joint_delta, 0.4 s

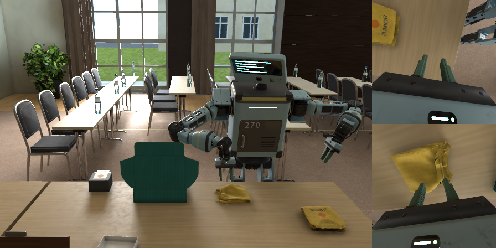R joints 65 58 -73 126 67 -85 64, 340 -237 116, 0 8 -100, 2 -100 -8, 44. L joints 90 90 -88 129 105 -67 -56, 304 327 221, -1 -42 -91, -100 -1 1, 33. Torso joints 497. Base. Camera 2015 -467 941, -96 0 -29, 0 100 1

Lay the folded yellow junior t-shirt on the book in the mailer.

R536354473489468387620500 L501501501501500500500500 B500500500
